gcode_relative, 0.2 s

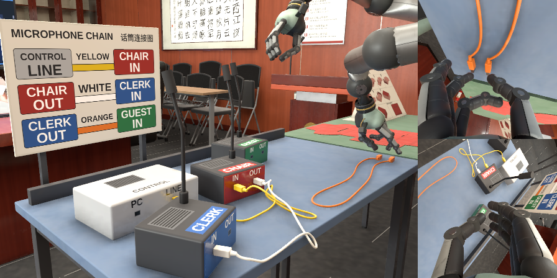R 678 2 1133, 21 52 -83, 82 37 44, 4, tips 0 -12 145, 23 10 147, 0 10 147, -23 10 147. L 368 -206 828, -33 -31 -89, 89 -41 -19, 24, tips 0 8 144, 23 -72 147, 0 -33 147, -23 19 112. Base. Camera 496 1141 1135, 33 -92 -22, -94 -33 0

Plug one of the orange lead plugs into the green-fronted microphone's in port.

T1 G91 G1 X0.0 Y0.0 Z0.0 A0.0 B0.0 C0.0 S4.7
T2 G91 G1 X3.3 Y0.7 Z-14.7 A0.3 B-0.4 C-0.6 S23.8
